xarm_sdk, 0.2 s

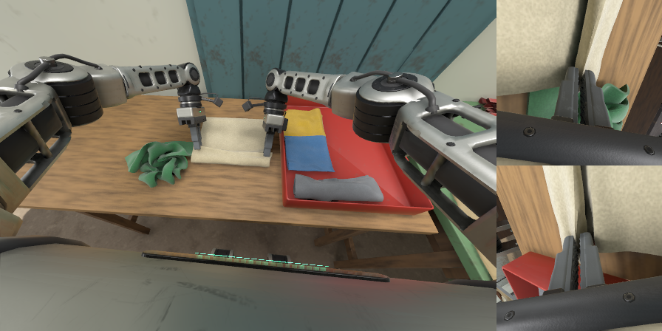R 436 -26 834, -62 8 -78, 79 6 -62, 5. L 445 206 834, -61 -12 -78, -79 2 62, 5. Base. Head 5 58. Camera 109 6 1269, 53 5 -85, 9 -100 0
right.set_servo_cartesian([436.4, -25.7, 833.8, -141.8, -5.4, 89.9])
right.set_gripper_position(37)
left.set_servo_cartesian([444.8, 205.6, 833.5, 141.7, -5.7, -86.6])
left.set_gripper_position(38)
base.move(0.0, 0.0, 0.0)
head.move(5.1, 57.9)

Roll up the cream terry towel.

right.set_servo_cartesian([429.4, -27.3, 839.0, -140.0, -5.3, 89.8])
right.set_gripper_position(44)
left.set_servo_cartesian([437.3, 206.2, 839.6, 139.9, -5.3, -86.4])
left.set_gripper_position(46)
base.move(-0.1, 0.0, 0.0)
